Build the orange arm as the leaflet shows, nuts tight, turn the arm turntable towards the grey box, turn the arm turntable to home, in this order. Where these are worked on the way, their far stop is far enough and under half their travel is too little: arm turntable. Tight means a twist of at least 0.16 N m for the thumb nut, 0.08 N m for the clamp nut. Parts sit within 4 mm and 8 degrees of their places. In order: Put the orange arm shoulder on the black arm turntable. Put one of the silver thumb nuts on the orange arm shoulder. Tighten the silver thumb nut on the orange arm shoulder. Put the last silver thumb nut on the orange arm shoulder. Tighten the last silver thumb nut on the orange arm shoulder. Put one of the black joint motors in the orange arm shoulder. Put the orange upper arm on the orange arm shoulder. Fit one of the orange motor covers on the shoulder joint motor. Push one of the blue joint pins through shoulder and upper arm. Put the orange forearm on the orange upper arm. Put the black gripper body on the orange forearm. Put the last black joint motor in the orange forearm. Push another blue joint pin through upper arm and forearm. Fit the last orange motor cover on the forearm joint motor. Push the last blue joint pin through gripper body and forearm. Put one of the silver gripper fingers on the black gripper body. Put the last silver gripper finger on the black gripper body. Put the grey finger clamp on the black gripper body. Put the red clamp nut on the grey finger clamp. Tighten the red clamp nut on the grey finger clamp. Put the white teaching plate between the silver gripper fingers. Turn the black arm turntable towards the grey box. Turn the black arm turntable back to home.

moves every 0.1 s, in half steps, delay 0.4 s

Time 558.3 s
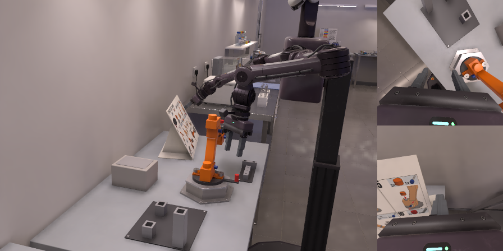C516 R497636801426566512517501599000e611554768 L547615557488599493446500584059e617524527

R503498490
R503498490
R501498488
R501498488
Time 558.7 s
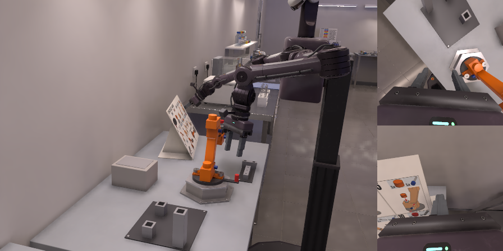C516 R495637800426566512517501599000e609555767 L547615557488599493446500584059e617524527

R501498488
R501498488
R501498486
R501498488
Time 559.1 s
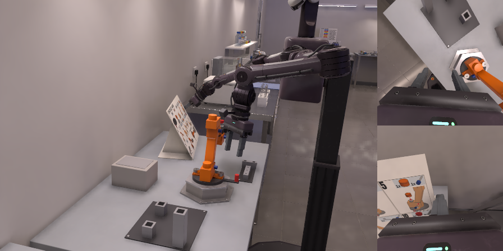C516 R495637798426566513517501598000e610554767 L548615557488599493446500584059e617524527

R501498488
R501498486
R501498488
R501498490
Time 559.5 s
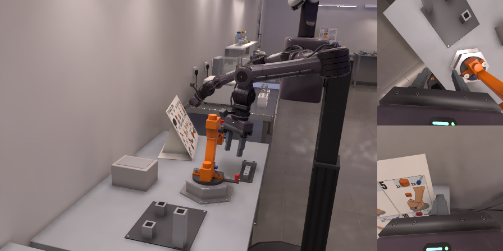C516 R495637795426566513517501598000e610554768 L547615557488599493446500584059e617524527

R501498488
R501498488
R501498488
R501498488
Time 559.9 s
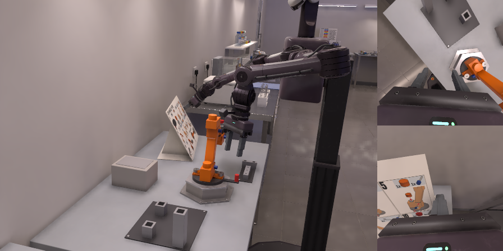C516 R494637793426566513517501598000e611554768 L548615557488599493446500584059e617524527

R503498488
R503498488
R501498490
R501498488
